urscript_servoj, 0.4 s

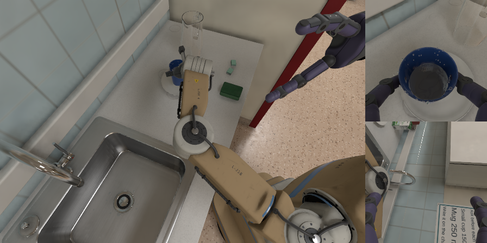R joints 131 -10 -65 70 -33 13 119, 261 274 1428, 0 99 -16, 0 16 99, 126, tips 0 -74 146, 0 74 147. L joints 102 31 -92 66 -56 -20 -150, 685 302 1043, 75 1 -66, 2 -100 1, 63, tips 0 43 146, 0 -37 146. Torso joints 469. Camera 125 495 1636, 46 -17 -87, -37 -93 -1
servoj([2.2861, -0.1775, -1.1332, 1.2134, -0.5719, 0.2225, 2.0785]) # right
rq_move(0) # right
set_thumb([0.000, -0.074, 0.146]) # right
set_index([0.000, 0.074, 0.147]) # right
servoj([1.7854, 0.5464, -1.6132, 1.1527, -0.9715, -0.3573, -2.6101]) # left
rq_move(128) # left
set_thumb([0.000, 0.043, 0.146]) # left
set_index([0.000, -0.037, 0.146]) # left
set_torso([0.469])

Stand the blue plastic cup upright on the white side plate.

servoj([2.2861, -0.1784, -1.1331, 1.2133, -0.5715, 0.2223, 2.0784]) # right
servoj([1.7442, 0.4385, -1.6385, 0.9899, -0.8854, -0.3168, -2.6795]) # left
rq_move(158) # left
set_thumb([0.000, 0.028, 0.144]) # left
set_index([0.000, -0.016, 0.142]) # left
